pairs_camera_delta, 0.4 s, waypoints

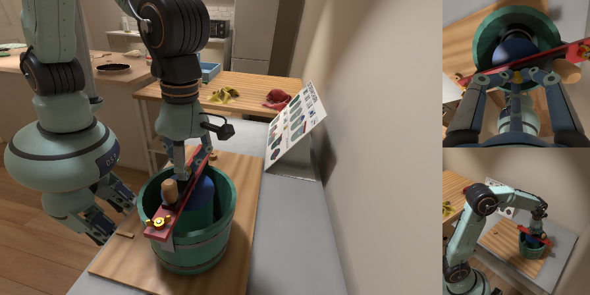R -71 43 415, -3 83 56, -89 23 -39, 13, tips 0 -13 145, 14 8 146, -12 6 145. Base. Camera 1295, 4 -83 -56

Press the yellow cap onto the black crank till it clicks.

position x=+0 y=-5 z=-2 rotation rx=+0.1 ry=-0.1 rz=+0.2 grip=-12 thumb thumb_x=+0 thumb_y=+13 thumb_z=-6 index index_x=-17 index_y=-10 index_z=-10 middle middle_x=+16 middle_y=-9 middle_z=-9 | base forward=+0 left=+0 turn_left=+0.0
